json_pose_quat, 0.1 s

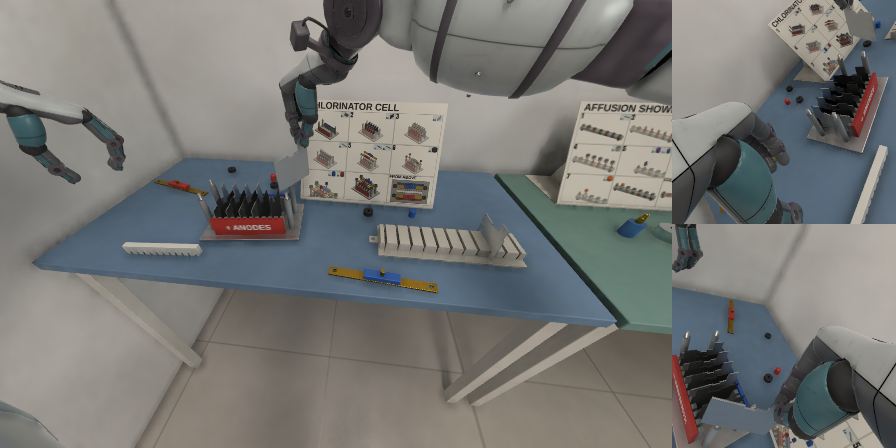R 692 285 243, 2 12 -99, 48 87 11, 0, tips 21 51 152, 25 65 154, 9 55 78. L 470 661 206, 0 0 -100, -97 26 0, 50, tips 22 -23 153, 30 -93 154, 6 -93 154. Camera 256 31 419, 71 28 -65, 37 -93 0
{"right": {"position": [0.692, 0.285, 0.243], "rotation": [0.004, -0.249, -0.967, -0.059], "gripper": 0.000, "thumb": [0.021, 0.051, 0.152], "index": [0.025, 0.065, 0.154], "middle": [0.009, 0.055, 0.078]}, "left": {"position": [0.470, 0.661, 0.206], "rotation": [0.000, -0.608, 0.794, 0.000], "gripper": 0.050, "thumb": [0.022, -0.023, 0.153], "index": [0.030, -0.093, 0.154], "middle": [0.006, -0.093, 0.154]}}

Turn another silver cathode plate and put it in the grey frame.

{"right": {"position": [0.690, 0.313, 0.244], "rotation": [0.012, -0.168, -0.984, -0.064], "thumb": [0.028, 0.081, 0.138], "index": [0.031, 0.035, 0.139], "middle": [0.009, 0.055, 0.079]}, "left": {"rotation": [0.000, -0.608, 0.794, -0.001], "thumb": [0.022, -0.022, 0.153], "index": [0.030, -0.092, 0.155]}}
